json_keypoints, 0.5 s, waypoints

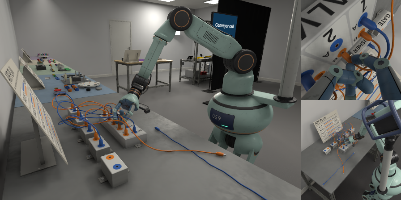R 594 -123 68, 69 49 -54, 43 31 84, 15, tips 0 28 101, 9 5 143, -8 3 142. Base. Camera 876 538 390, -53 -80 -30, -84 55 1
{"arm": {"points": [510.9, -180.9, 132.0, 586.0, -128.1, 52.7, 601.4, -117.0, 82.6], "thumb": [0.0, 28.0, 101.5], "index": [8.9, 4.9, 143.4], "middle": [-8.2, 3.5, 142.4]}, "base": [0.0, 0.0, 0.000]}

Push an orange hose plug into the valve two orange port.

{"arm": {"points": [511.4, -180.4, 123.1, 584.9, -128.7, 41.0, 602.6, -116.1, 74.7], "thumb": [0.0, 28.1, 102.4], "index": [-12.2, -4.1, 128.7], "middle": [12.6, -4.7, 128.0]}, "base": [0.1, 0.1, 0.000]}
